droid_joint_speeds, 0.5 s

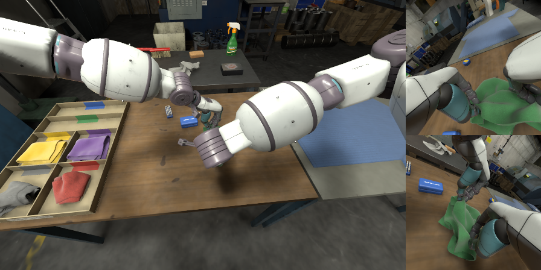R joints 118 35 -119 135 45 -99 138, 536 -108 874, 3 -3 -100, 84 -54 4, 0, tips 24 53 150, 29 72 154, 5 68 153. L joints 127 25 -123 103 79 -25 23, 682 -90 894, 0 0 -100, -45 89 0, 0, tips 22 -48 153, 31 -68 155, 6 -67 153. Torso joints 457. Base. Head -6 50. Camera 205 -7 1409, 63 -6 -77, -10 -100 0

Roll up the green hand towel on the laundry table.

[0.17, 0.29, -0.06, 0.14, -0.07, 0.32, -0.46, 1.00, 0.000, 0.002, 0.001, 0.001, -0.003, 0.000, 0.001, -0.002, 0.001, 0.05, 0.11, 0.01, 0.12, -0.10, -0.05, 0.14, 1.00, 0.000, 0.000, 0.000, 0.000, 0.000, 0.000, 0.000, 0.000, 0.000, 0.007, 0.000, 0.000, 0.000, 0.00, 0.00]
